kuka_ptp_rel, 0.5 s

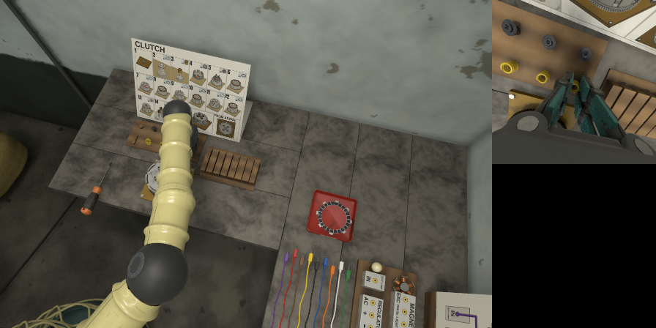R joints 116 23 46 71 -54 -70 -158, 925 -180 42, 0 0 -100, 17 -98 0, 14. Torso joints 480. Base. Camera 543 -581 1071, 37 17 -91, 41 -91 0

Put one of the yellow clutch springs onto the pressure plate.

PTP_REL {A1 7.65, A2 3.25, A3 0.37, A4 8.39, A5 0.47, A6 -2.37, A7 3.62}
GRIP(0.1)
